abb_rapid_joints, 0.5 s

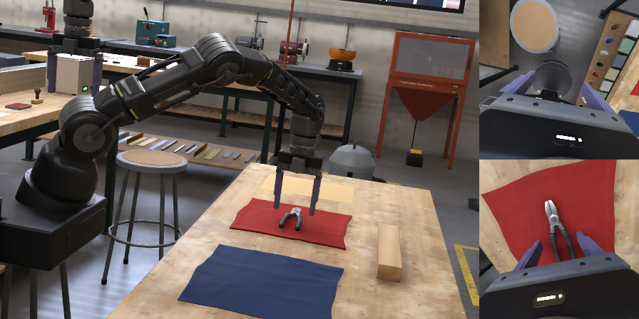R joints 59 34 22 71 -30 66 -28, 441 -617 42, 0 1 -100, -6 -100 -1, 82. L joints -64 17 -27 97 -8 80 40, 392 -12 266, 0 0 -100, 0 -100 0, 110. Torso joints 542. Camera -1219 -763 530, 96 18 -22, 20 -97 11
T_ROB_R: MoveAbsJ [58.6,34.5,22.2,70.5,-29.9,66.0,-28.2], vmax, fine, tool0;
T_ROB_R: g_MoveTo 82.0;
T_ROB_L: MoveAbsJ [-63.8,17.1,-26.6,97.3,-8.4,79.8,39.8], vmax, fine, tool0;
T_ROB_L: g_MoveTo 110.0;
Set_torso [542.1];

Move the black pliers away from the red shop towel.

T_ROB_R: MoveAbsJ [58.2,35.2,22.0,69.9,-30.2,65.6,-28.1], vmax, fine, tool0;
T_ROB_L: MoveAbsJ [-63.8,17.1,-26.6,97.2,-8.4,79.9,39.7], vmax, fine, tool0;
